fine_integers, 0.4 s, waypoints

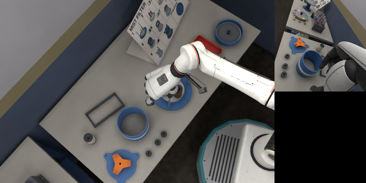R 589 -42 1118, 1 2 -100, 77 64 2, 38, tips 21 26 176, 21 107 178, 9 62 105, -14 57 94, -30 56 85. Camera 474 298 2308, 18 -27 -95, -95 -29 -9
58895,-4205,111808,-13274,-28444,-322,3756,2146,2579,17639,2112,10744,17779,877,6186,10506,-1404,5708,9375,-2994,5597,8452

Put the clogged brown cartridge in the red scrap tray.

54822,-12945,112473,-13719,-28253,-19,3780,2144,2585,17639,2099,10707,17779,872,6194,10484,-1409,5706,9381,-2970,5601,8462
